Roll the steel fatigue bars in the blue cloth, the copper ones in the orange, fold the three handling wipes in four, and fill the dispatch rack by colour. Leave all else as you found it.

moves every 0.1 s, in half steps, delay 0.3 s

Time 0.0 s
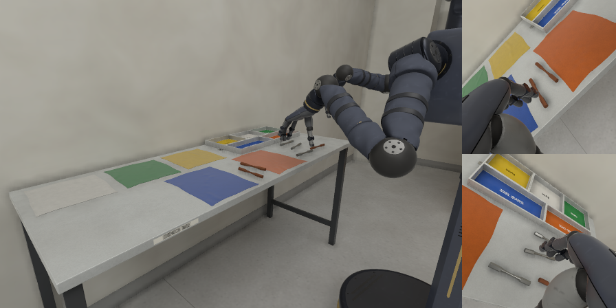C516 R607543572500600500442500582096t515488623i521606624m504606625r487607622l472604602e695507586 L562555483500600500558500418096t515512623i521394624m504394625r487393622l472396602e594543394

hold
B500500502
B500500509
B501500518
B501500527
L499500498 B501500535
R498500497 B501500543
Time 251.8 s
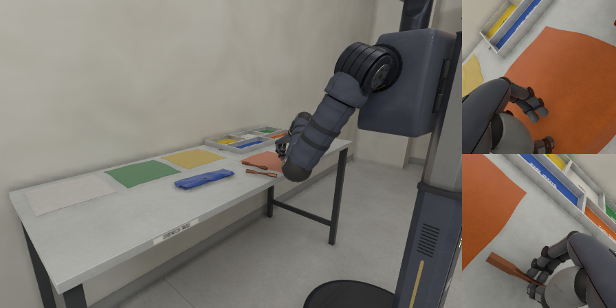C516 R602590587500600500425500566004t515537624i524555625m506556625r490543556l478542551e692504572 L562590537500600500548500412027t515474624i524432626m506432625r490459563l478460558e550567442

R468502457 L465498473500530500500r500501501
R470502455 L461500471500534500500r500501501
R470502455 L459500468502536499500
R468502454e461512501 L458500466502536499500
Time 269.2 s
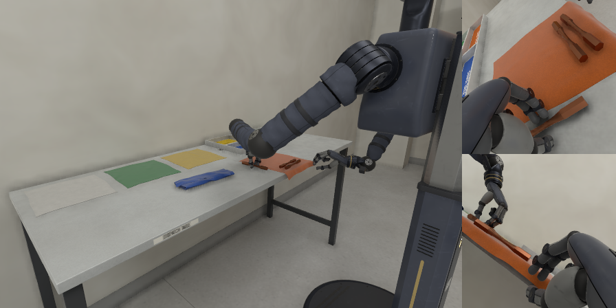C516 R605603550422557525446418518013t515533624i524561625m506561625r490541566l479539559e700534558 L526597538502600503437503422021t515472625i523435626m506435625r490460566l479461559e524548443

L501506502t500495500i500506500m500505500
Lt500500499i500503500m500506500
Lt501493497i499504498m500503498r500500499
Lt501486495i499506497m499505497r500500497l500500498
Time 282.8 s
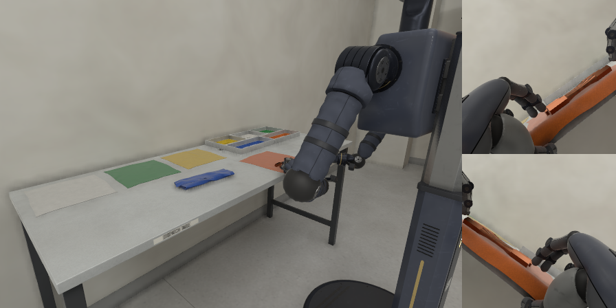C516 R595601555422557525446418518044t515517624i524576625m506576625r490541566l479539559e694535561 L562601521469558576522582447044t515483624i524424625m506424625r490459566l479461560e546565405

R503490498 L503488498
R503488498 L503488498
R503490498 L502490496
R502492496 L500492497
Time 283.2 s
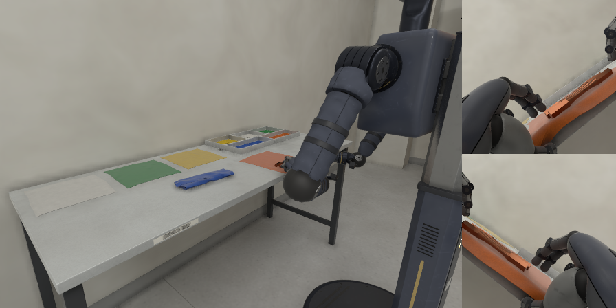C516 R595599555422557525446418518044t515517624i524576625m506576625r490541566l479539559e695533561 L563599521469558576522582446044t515483624i524424625m506424625r490459566l479461560e546565405

R500494497 L502494499
R502494499 L502494499
hold
hold
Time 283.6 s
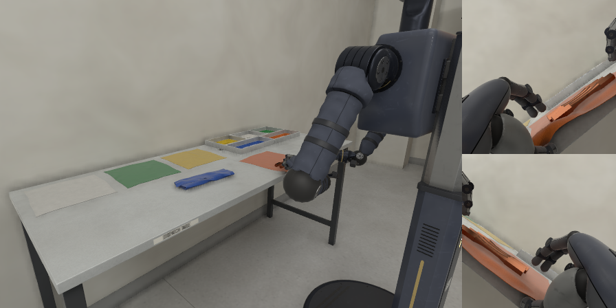C516 R596597555422557525446418518044t515517624i524576625m506576625r490541566l479539559e697532561 L563597520469558576521582447044t515483624i524424625m506424625r490459566l479461560e545564404

hold
L504502502
L508504507
L509504508
L506504508
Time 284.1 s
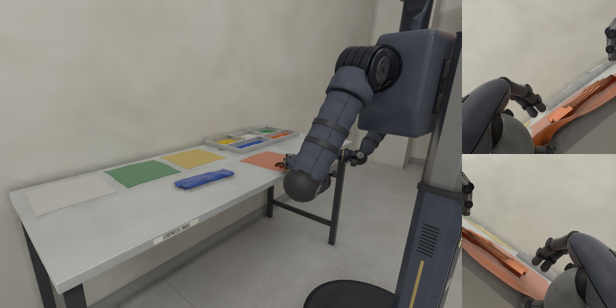C516 R596596554422557525446418518044t515517624i524576625m506576625r490541566l479539559e697532561 L564596520469558576522582447044t515483624i524424625m506424625r490459566l479461560e545564404

L505502506
L505498506
L503498508
L502498509
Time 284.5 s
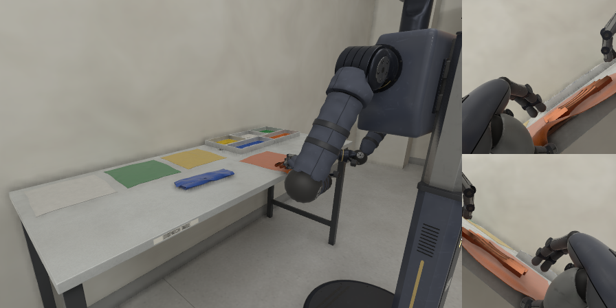C516 R596596554422557525446418518044t515517624i524576625m506576625r490541566l479539559e697532561 L565597522469558576521582447044t515483624i524424625m506424625r490459566l479461560e547565405

L500498507
L501496504
hold
R500500500 L501498502
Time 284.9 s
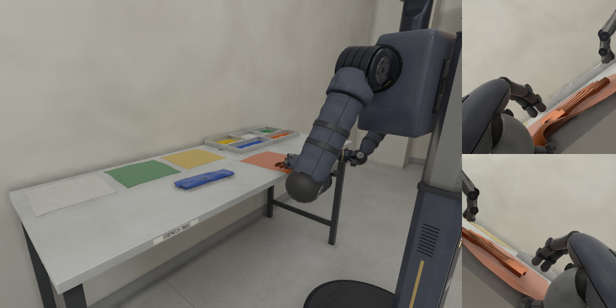C516 R596596554422557525446418518044t515517624i524576625m506576625r490541566l479539559e697532561 L566597523469558576521582446044t515483624i524424625m506424625r490459566l479461560e547566406

hold
hold
L499504498
L499508496
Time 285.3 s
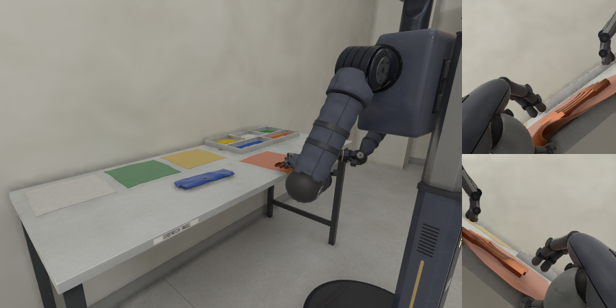C516 R596596554422557525446418518044t515517624i524576625m506576625r490541566l479539559e697532561 L566596524469558576522582447044t515483624i524424625m506424625r490459566l479461560e548566407

L501510494
L501510494
L500512497
L499512498
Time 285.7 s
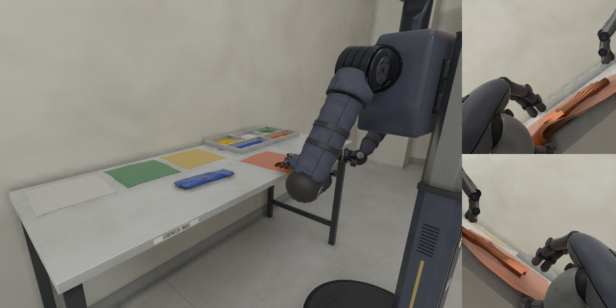C516 R596596555422557525446418518044t515517624i524576625m506576625r490541566l479539559e697532561 L566597524469558576521582447044t515483624i524424625m506424625r490459566l479461560e548566407

L500510503
L502510506
L504510509
L504508512
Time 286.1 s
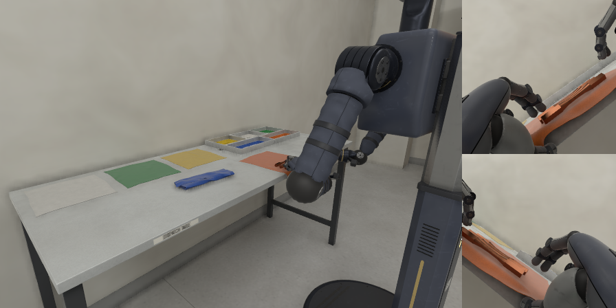C516 R596596554422557525446418518044t515517624i524576625m506576625r490541566l479539559e697532561 L566599523469558576522582447044t515483624i524424625m506424625r490459566l479461560e548566407

L506504511
L506500511
L504494509m500503499
L502490506m500504499e498498507
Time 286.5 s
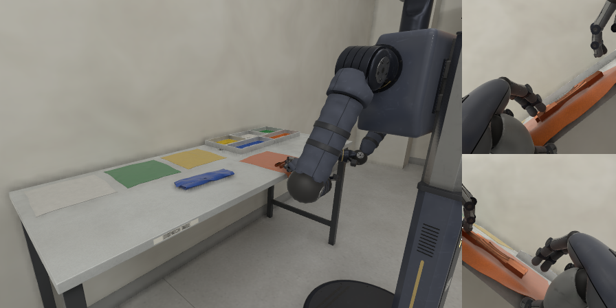C516 R596596554422557525446418518044t515517624i524576625m506576625r490541566l479539559e697532561 L566601525469557576521582447045t515483624i524424625m506421626r490459566l479461560e549567409

L504488502e495498504
L502490499m500501500
L502490499m500499501
L503490498
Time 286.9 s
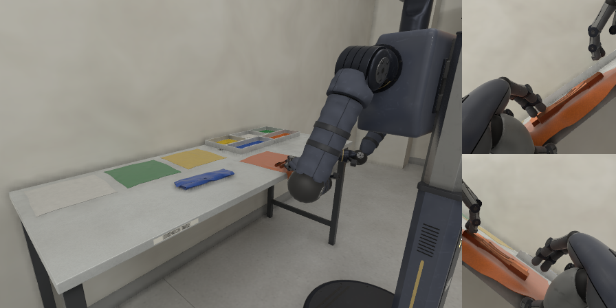C516 R596596555422557525446418518044t515517624i524576625m506576625r490541566l479539559e697532561 L567600527469558576522582447044t515483624i524424625m506424625r490459566l479461560e550568410

L502490496
L501490494
L502492496
L500492497
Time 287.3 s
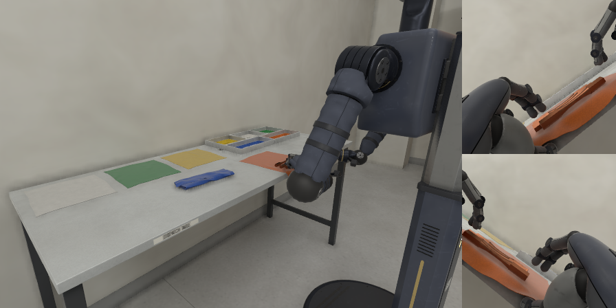C516 R596596554422557525446418518044t515517624i524576625m506576625r490541566l479539559e697532561 L568598527470558576522582446044t515483624i524424625m506424626r490459566l479461560e549568410

hold
hold
hold
hold
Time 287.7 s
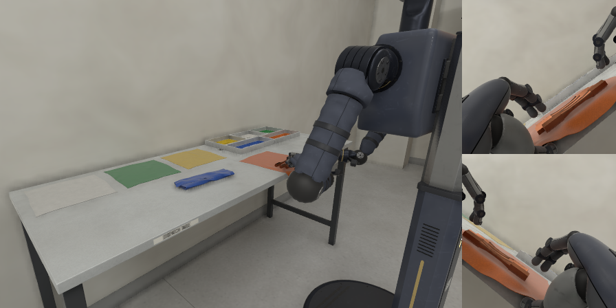C516 R596596554422557525446418518044t515517624i524576625m506576625r490541566l479539559e697532561 L568596526469558576521582447044t515483624i524424625m506424626r490459566l479461560e549567409

Rt500506500i500495500m500495500 Lt500495500i500505500m500506500
L502500499
Rm500495500 Lt500495500i500505500m500506500
Rt500504500i500495500m500495500 Lt500496500i500505500m500506500
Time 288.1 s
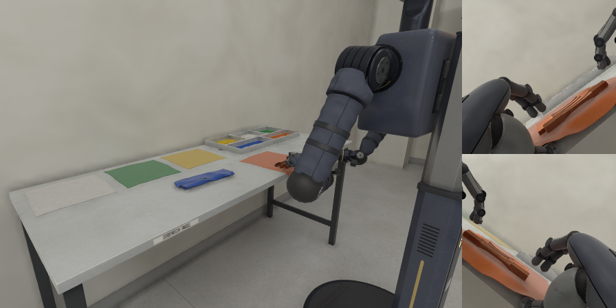C516 R596596555422557525446418518044t515517624i524576625m506576625r490541566l479539559e697532561 L568596526469558576521582446044t515483624i524424625m506424626r490459566l479461560e549567409

Rt500504500m500495500 L500500500t500496500i500505500m500506500
Rt500504500i500495500m500495500 Lt500496500i500505500m500506500
Rt500504500i500495500m500495500 Lt500496500i500505500m500506500
Rt500504500i500495500m500495500 Lt500496500i500505500m500506500
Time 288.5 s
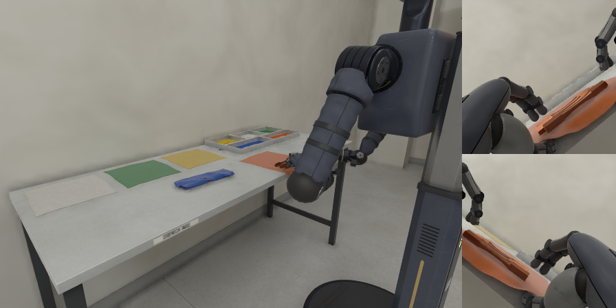C516 R596596554422557525446418518032t515523624i524571625m506570625r490541566l479539559e697532561 L568596526469558576522582447032t515477624i524430625m506431626r490459566l479461560e549567408

Rt500504500i499495500m500495500 Lt500495500i500505500m500506500
Rt500504500i499495500m500495500 Lt500495500i500506500m500506500
Rt500504500i500495500m500495500 Lt500495500i500506500m500506500
Rt499505500i500495500m500495500 Lt499495500i500506500m500506500
